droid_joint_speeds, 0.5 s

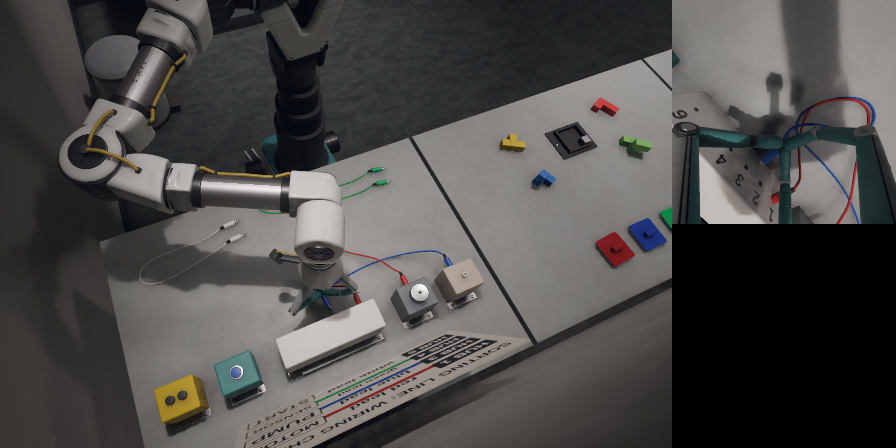R joints 84 50 -86 112 77 -87 -51, 593 -217 11, 7 -1 -100, -38 92 -3, 1, tips 0 -9 166, 4 4 166, -4 4 166. Torso joints 280. Base. Camera 815 -343 910, -36 23 -90, 45 89 5

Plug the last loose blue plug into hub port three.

[-0.02, -0.01, 0.02, -0.01, -0.05, 0.02, 0.26, 1.00, 0.000, 0.000, 0.000, 0.000, 0.000, 0.000, 0.000, 0.000, 0.000, 0.000, 0.000, 0.000, 0.000]
